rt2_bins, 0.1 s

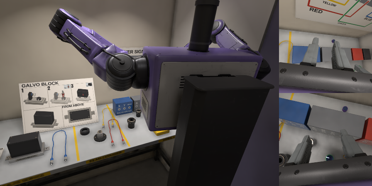R 569 12 200, 54 31 -78, 59 -80 9, 65. L 605 184 312, 75 -14 -64, 5 -96 27, 32. Base. Camera -433 288 627, 89 -19 -41, -19 -98 5

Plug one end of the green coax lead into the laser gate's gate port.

0 125 138 115 132 126 129 79 128 126 128 129 130 129 169 128 128 128
